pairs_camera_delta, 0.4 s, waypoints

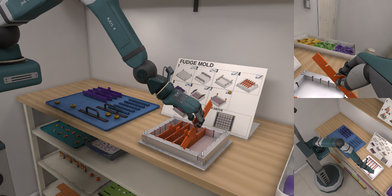R 162 78 766, 40 70 58, 67 21 -71, 0, tips 15 41 124, 24 54 125, 6 54 126. Base. Camera 1309, 0 -95 -33

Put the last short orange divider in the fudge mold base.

position x=+24 y=+31 z=+40 rotation rx=+0.4 ry=-1.7 rz=-1.5 grip=+1 thumb thumb_x=+1 thumb_y=+13 thumb_z=-5 index index_x=-2 index_y=-7 index_z=-3 middle middle_x=-1 middle_y=-7 middle_z=-3 | base forward=+0 left=+0 turn_left=+0.0
